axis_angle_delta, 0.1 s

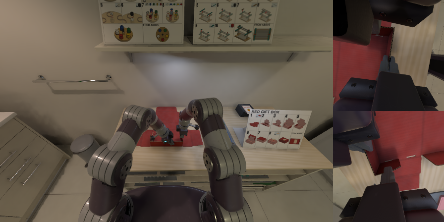R 491 -118 89, 1 0 -100, 100 -3 1, 0. L 452 -43 65, -1 -42 -91, -100 2 0, 6. Base. Camera 25 -1 797, 72 0 -69, -1 -100 0

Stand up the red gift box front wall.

right position: -0.3 0.0 -0.5; rotation: -0.03 1.00 -0.04 0.7; gripper: 0.0
left position: 0.0 0.0 -0.4; rotation: 0.40 0.92 0.03 0.1; gripper: 0.0
base: 0.0 0.0 0.0
